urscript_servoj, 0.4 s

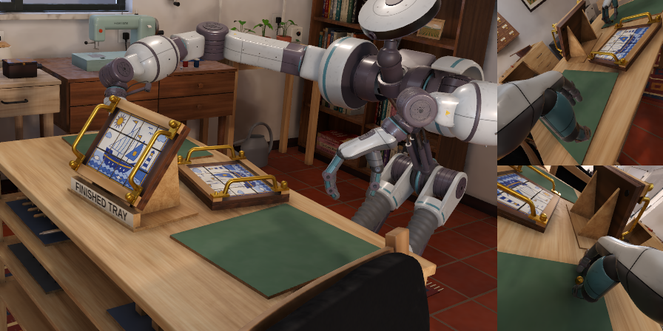R joints -37 113 63 79 130 -54 -56, 808 -487 31, 3 3 -100, 61 79 4, 34, tips 21 31 153, 29 85 155, 6 85 155. L joints 145 71 -103 118 96 -55 3, 679 257 121, 0 0 -100, -71 70 0, 66, tips 21 -15 153, 30 -101 155, 5 -101 154. Torso joints 282. Base. Camera 1997 1104 693, -70 -63 -32, -69 72 8
servoj([-0.6488, 1.9767, 1.1060, 1.3776, 2.2763, -0.9397, -0.9715]) # right
rq_move(183) # right
set_thumb([0.021, 0.031, 0.153]) # right
set_index([0.029, 0.085, 0.155]) # right
set_middle([0.006, 0.085, 0.155]) # right
servoj([2.5382, 1.2322, -1.7991, 2.0604, 1.6783, -0.9517, 0.0525]) # left
rq_move(114) # left
set_thumb([0.021, -0.015, 0.153]) # left
set_index([0.030, -0.101, 0.155]) # left
set_middle([0.005, -0.101, 0.154]) # left
set_torso([0.282])
set_base([0.000, 0.000, 0.0000])

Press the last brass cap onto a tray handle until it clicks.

servoj([-0.6518, 1.9745, 1.1046, 1.3814, 2.2760, -0.9348, -0.9729]) # right
set_thumb([0.021, 0.030, 0.153]) # right
set_index([0.029, 0.084, 0.155]) # right
set_middle([0.006, -0.100, 0.154]) # left
